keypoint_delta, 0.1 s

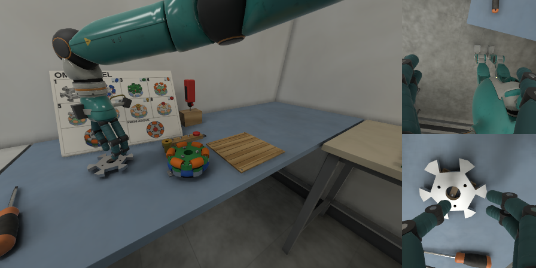R -248 200 318, 0 100 0, 86 0 -50, 47, tips 0 -33 145, 12 31 146, -12 31 147. L -346 -183 -52, 0 100 0, 76 0 64, 126, tips 0 75 145, 12 -74 147, -12 -74 147. Base. Head -40 26. Camera 269, 0 43 90, 100 0 0

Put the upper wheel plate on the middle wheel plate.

R505520498491500504507500495t500496500i500505500m500504500 L500500500 B500500500
